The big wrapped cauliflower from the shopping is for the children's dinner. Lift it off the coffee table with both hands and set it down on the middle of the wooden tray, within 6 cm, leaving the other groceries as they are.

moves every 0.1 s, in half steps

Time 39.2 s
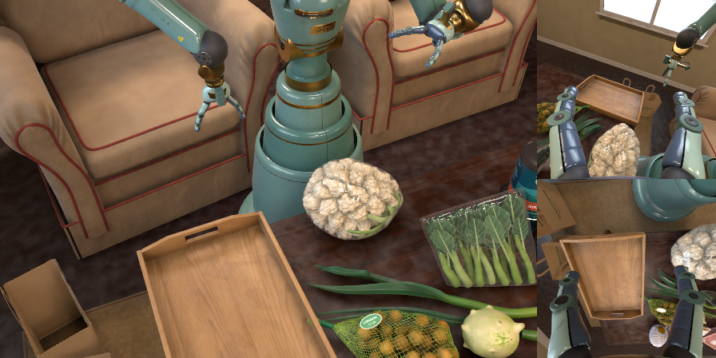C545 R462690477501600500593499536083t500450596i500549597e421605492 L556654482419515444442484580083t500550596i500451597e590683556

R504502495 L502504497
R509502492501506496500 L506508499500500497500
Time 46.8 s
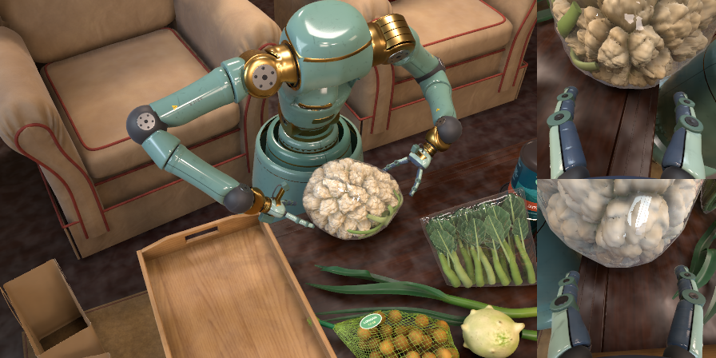C545 R504752467580556520538479410083t500450596i500549597e423697480 L565757496430557456446499584083t500550596i500451597e597734576

R544530515502494501500 L463526486497492508500
R540518517 L464516481499496504500
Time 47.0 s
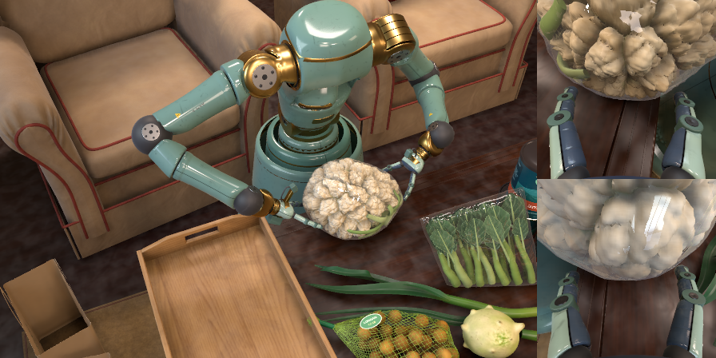C545 R510756469579556523540479411083t500450596i500549597e425702479 L560760495430554453443499582083t500550596i500451597e593736576

R539508518 L464508478
R526502512 L476504485
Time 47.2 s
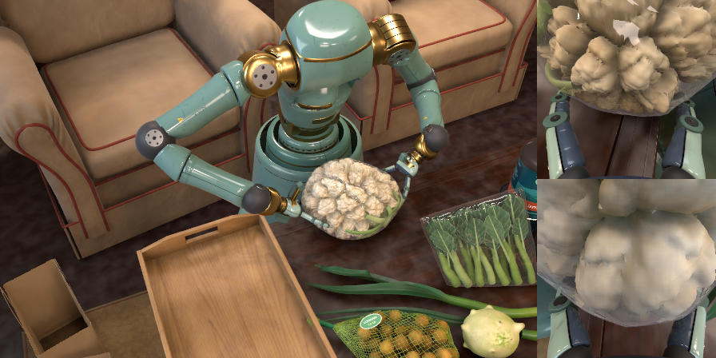C545 R512756470579557522540480411083t500449596i500553595e426705478 L557761493430554452443499582083t500550596i500446594e591739574

Li500506503
Rt500505502i500493503 Li500511505
R504502501t500507503i500491504 L497500498i500513506
Rt500509504i500489505 Lt500496502i500515507
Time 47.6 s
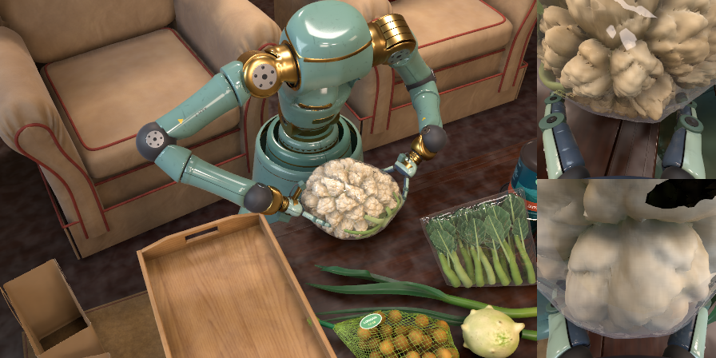C545 R513756471579557522540479411083t500446594i500555594e426706478 L556761492430554452443498582083t500551596i500442592e591739574

R504502501500498500500t500514505i500481506 Lt500490503i500522508
R506502502t500519506i500472507 L495500496t500484504i500530509
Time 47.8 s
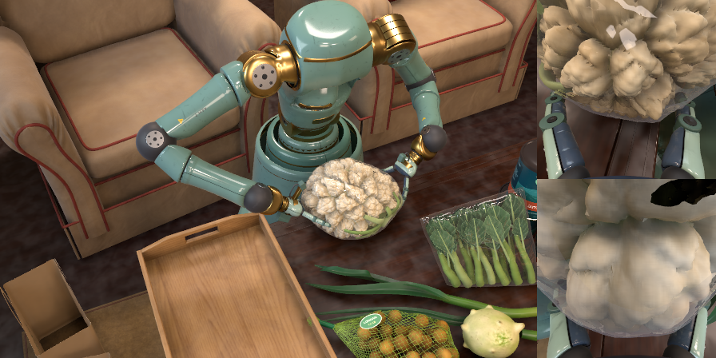C545 R513756471579557523540479411083t500447594i500555594e426706478 L556761492430554452443498582083t500550596i500442592e591739574

Rt500521506i500468507 L494500495t500482504i500534509
R509502502 L492500494
R510502503 Lt500484504
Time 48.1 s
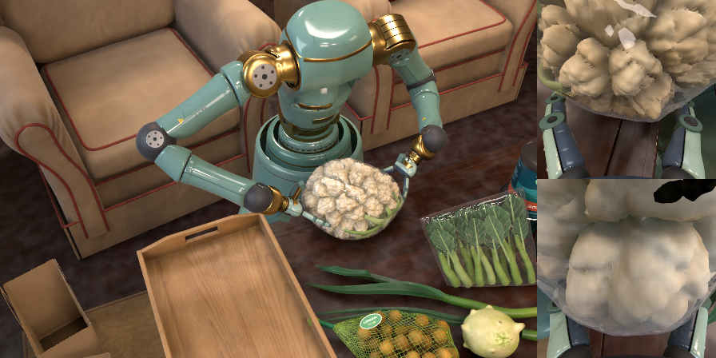C545 R513756471579557522540479411083t500447595i500554594e427706477 L556761492431554452443498582083t500548597i500442592e591739574

Lt500484504
hold
hold
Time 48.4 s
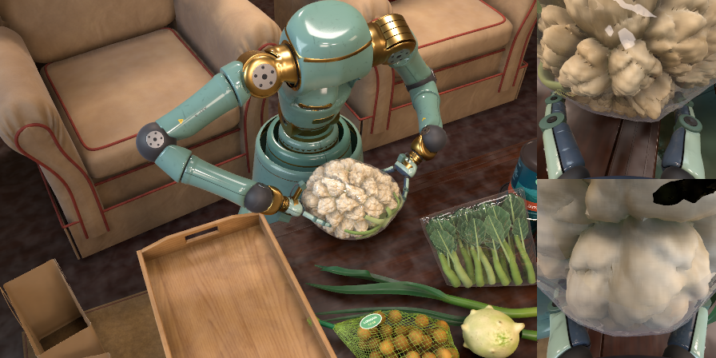C545 R513756471579557522540479411083t500447595i500554594e427706477 L556761492431554452442498582083t500548597i500442592e591739574

R509494504 L489492494
R510484503 L488482493
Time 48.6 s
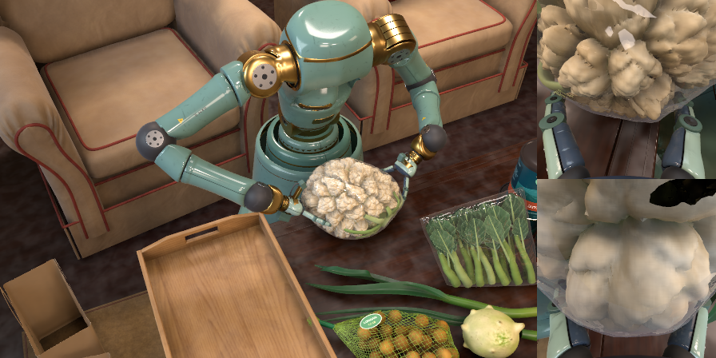C545 R513756471579557522540479411083t500447595i500554594e426705477 L556760492431554452442498582083t500548597i500442592e591739574

R510470500 L490466490
R511458496 L489454484
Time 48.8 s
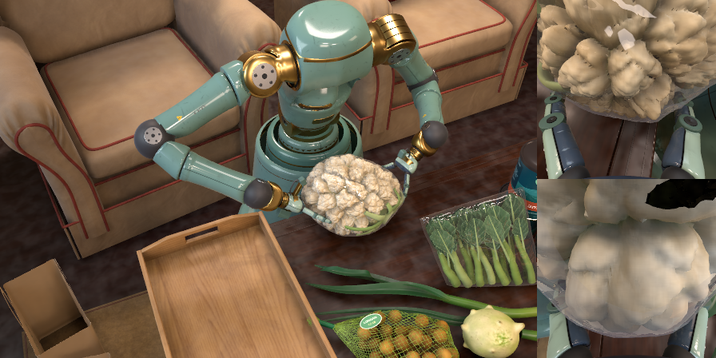C545 R513751470579557522540479411083t500447595i500554594e426704477 L556756492431554452443498582083t500548597i500442592e592739573

R509448484503500500500 L490448473497504500500
R509446474502502501500 L490444460497506500500
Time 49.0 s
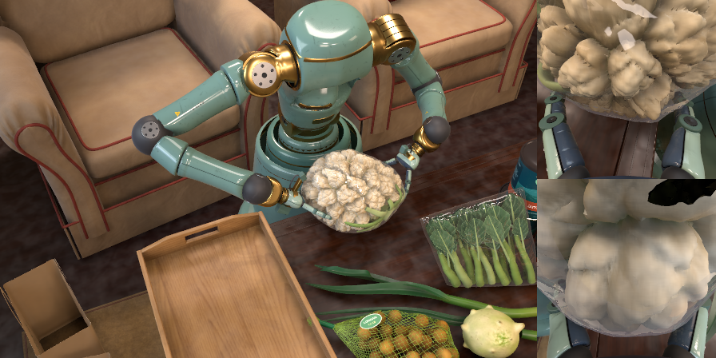C545 R513745468579557522540480410083t500447595i500554594e425701477 L556750489430554453443499582083t500548597i500442592e594740570

R508452462500502500500 L488450449499506502500e510520436
R508460456501502498500 L487458443499506502500
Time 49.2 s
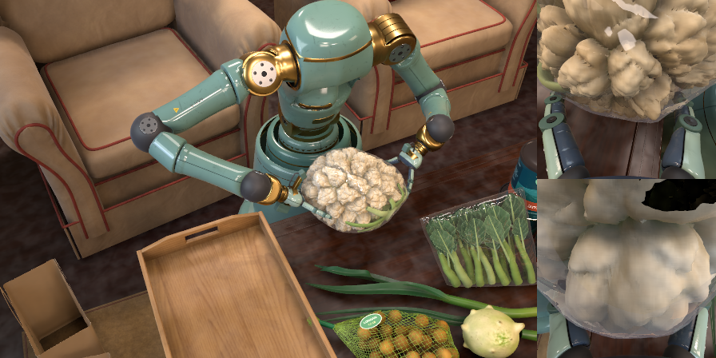C545 R513740463579557521539479410083t500447595i500555594e425699477 L556745484430554454444498583083t500548597i500442592e596741563

R507472460501502498500 L488470446
R508484469501502498500 L489480454497506500500
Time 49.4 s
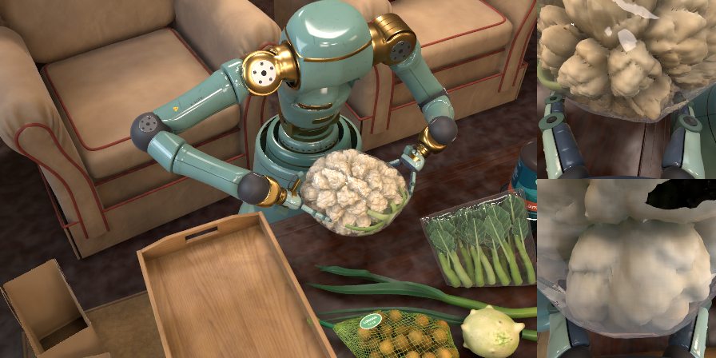C545 R512738459580557520537479410083t500447595i500555594e425698477 L556742479429554454445498583083t500548597i500442592e597743556

R510492483 L490490473
L489496487
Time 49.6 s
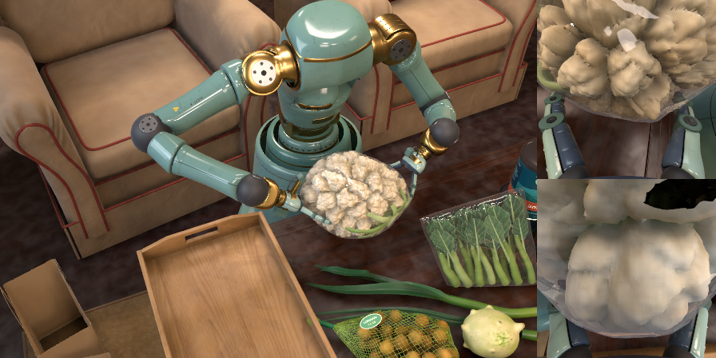C545 R512737457580557519537479409083t500447595i500554594e425698476 L556742477429554455446499584083t500548597i500442592e597744552

hold
hold
R495500494502502501500 L475498484499504502500
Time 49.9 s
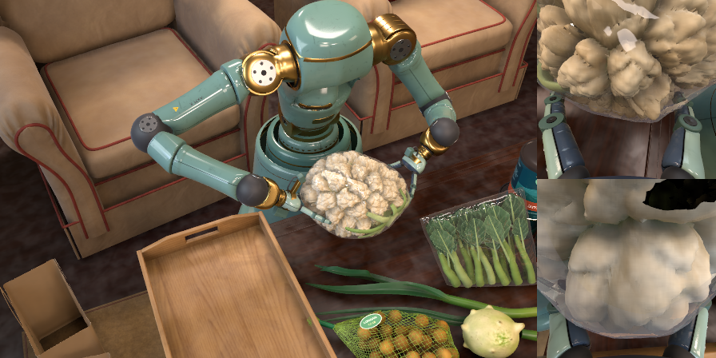C545 R512737457580557519537479409083t500447595i500555594e425698476 L556742477429554455446499584083t500548597i500442592e597744552

R476496482502504501500 L457494468498506503500
R457494471500506500500 L440492451496510502500
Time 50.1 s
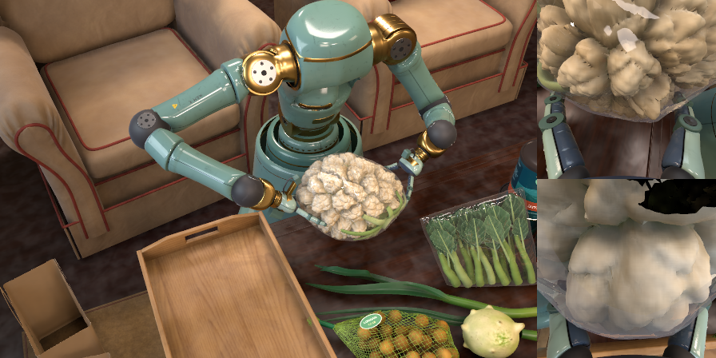C545 R509736455580558518535479409083t500447595i500554594e424696478 L552741474428553456447498585083t500548597i500442592e596745547

R444494461501508498500 L428492439497512500500
R432496455501508498500 L415492433499512502500e451518404
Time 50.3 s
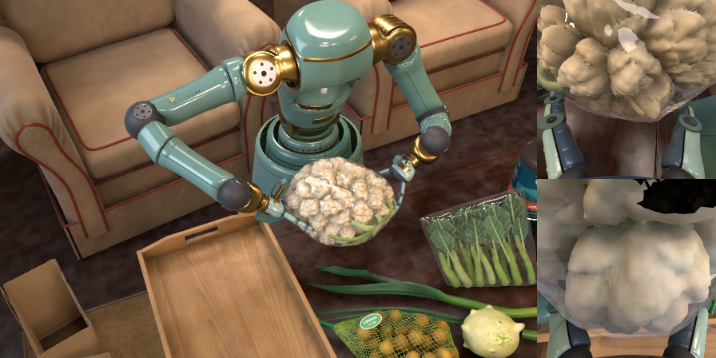C545 R501736451580558515532479408083t500447595i500554594e422692480 L546740468427553458450499586083t500548597i500442592e593747539

R425496450500510500500 L409494428499512502500e441514404
R424498449500510500500 L407496424497514500500e438504405
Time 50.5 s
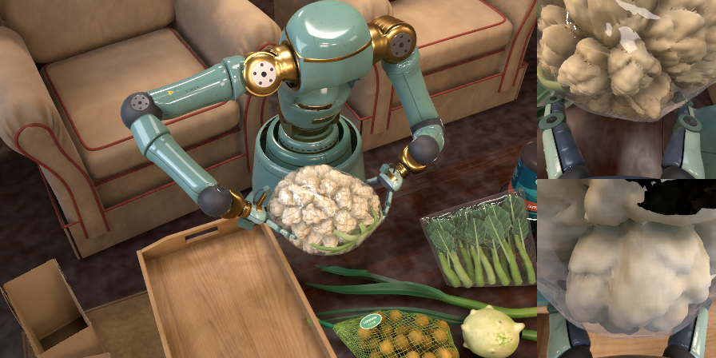C545 R492735445581558512529479407083t500447595i500554594e421688482 L537740461425553461453498588083t500548597i500442592e587748529

R425498447500510500500 L407498424497514500500e438494409
R425500447500510500500 L406498426499514502500e436488415
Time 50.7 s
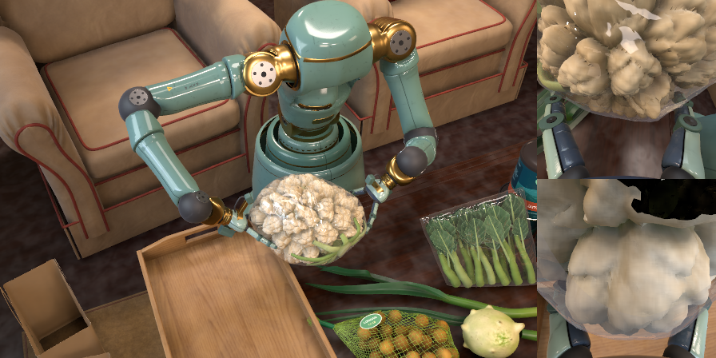C545 R483735439581558509525479405083t500447595i500554594e421686483 L528740453423553464457498590083t500548597i500442592e581748519

R425500447500510500500 L406498426498514503500
R426498445500510500500 L404496424496512502500
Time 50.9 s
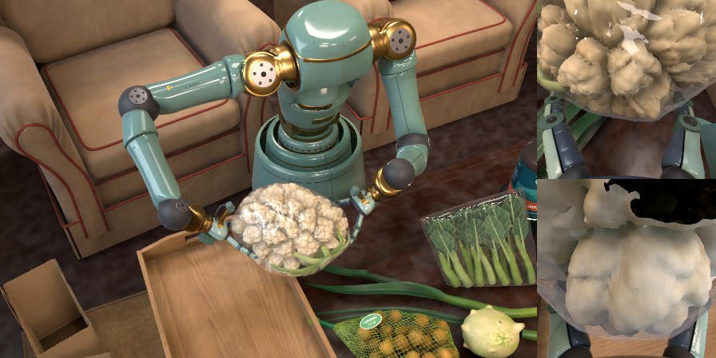C545 R473735434581559505521479404083t500447595i500554594e420686484 L519740446422553468461498592083t500548597i500442592e575746511

R426498445500510500500 L404498424497512500500
R426500445500510500500 L404498424499514502500
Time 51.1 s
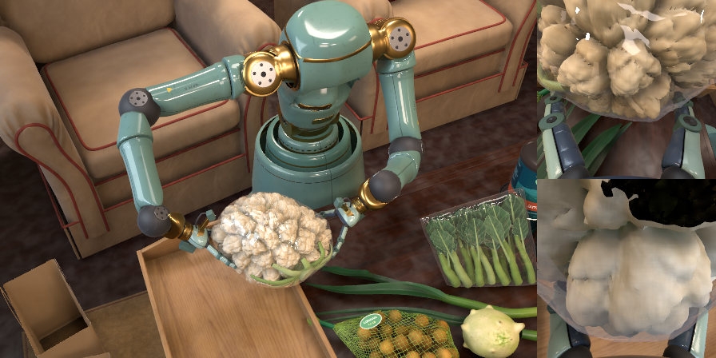C545 R466735429581559503518480404083t500447595i500554594e421687483 L513740440421553469463499593083t500548597i500442592e569742503

R429504445500510500500 L405502427498514503500
R435520450500508500500 L411518435496512502500e437446441
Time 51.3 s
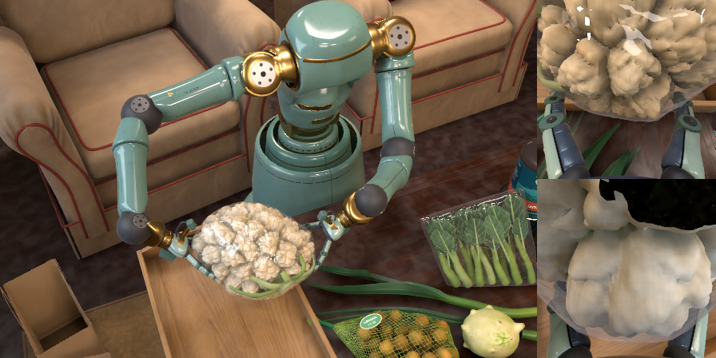C545 R454736422580560499513480403083t500447595i500554594e422691480 L501740431419553474468498595083t500548597i500442592e562736495

R448538456498506499500 L423536443496510502500e450442450
R471556469 L445552460e464456464
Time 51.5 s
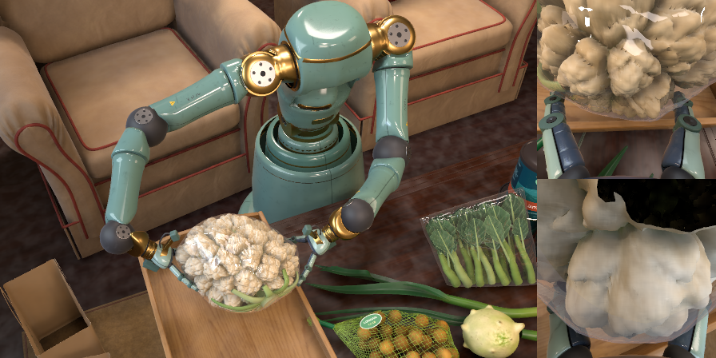C545 R447740418580560496511480403083t500447595i500555594e425696477 L494744425418553476471498596083t500548597i500442592e558730490

R491562481500500497500 L465558477e474472481
R504556491 L478554489e479486492
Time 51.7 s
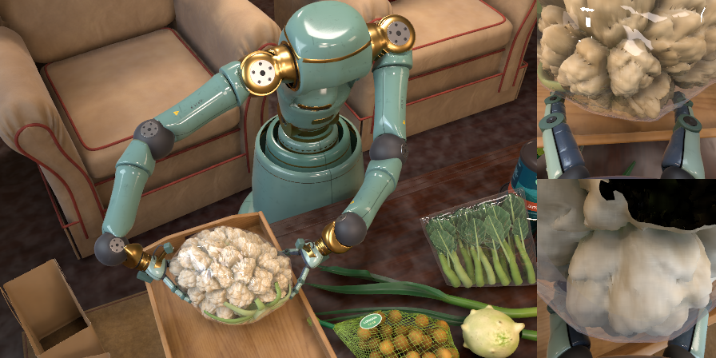C545 R445745416580560496510480403083t500447595i500555594e428702474 L492749423418553476471499596083t500548597i500442592e556727488

R509546494 L483542493e480494497
R514534495 L486530495
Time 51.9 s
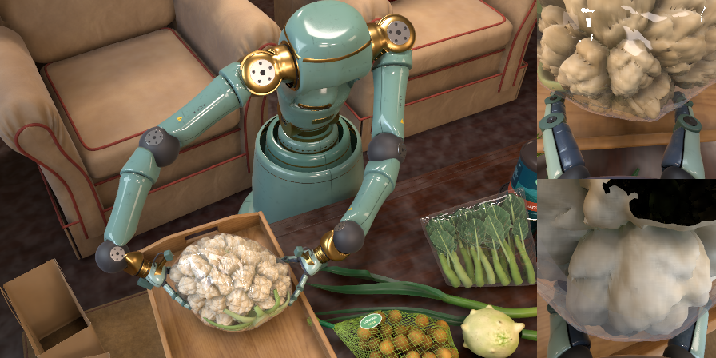C545 R444751416580560495510479403083t500447595i500555594e430705472 L491756422418552476472499596083t500548597i500442592e554727487

R514522495 L486518495
R512510497 L486506495
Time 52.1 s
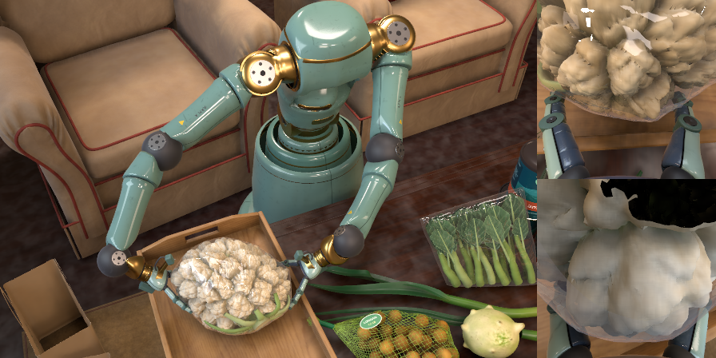C545 R444753416580560495510480403083t500447595i500555594e431706471 L491758422418552476472499596083t500548597i500442592e553727487

hold
hold
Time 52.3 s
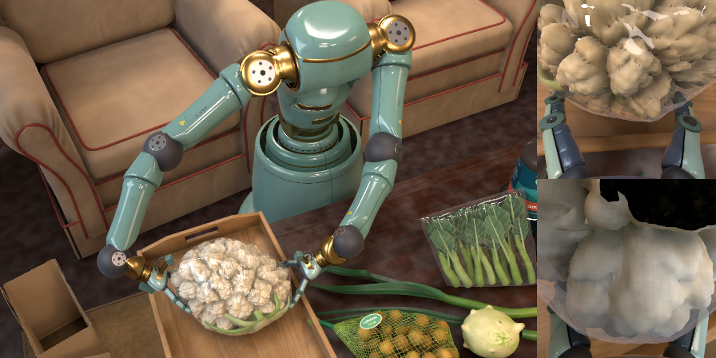C545 R444754416580560495509480403083t500448595i500555594e431706471 L491758422418552476472499596083t500548597i500442592e553726487

R509502494t500515505i500477507 L492500497t500488503i500525509
R502502494t500505502i500492503 L498500499t500496501i500508504
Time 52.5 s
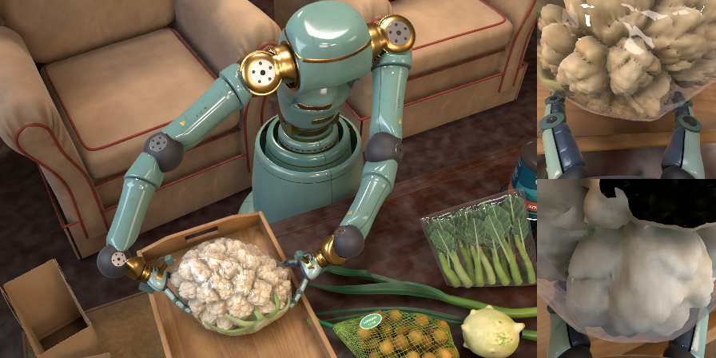C545 R444754416580559496510480403083t500447595i500555594e432707471 L491758422418552476472499596083t500547597i500442592e553727487

R490502490t500499500i500501500 L508500499t500501500i500500501
R480502490500500500500t500501500i500501500 L520500500t500501500i500501500
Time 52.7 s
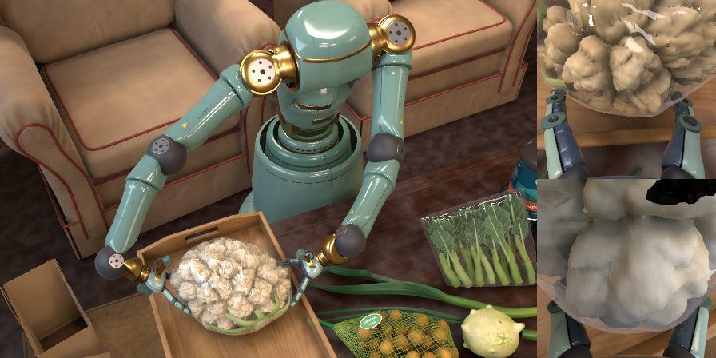C545 R442754415581559496510480403083t500447595i500554594e433708469 L492758423418552476472499596083t500548597i500442593e554727488

R473496493t500501500i500501500 L529498501
R471486499499500502500t500501500i500499500 L535492503i500503501
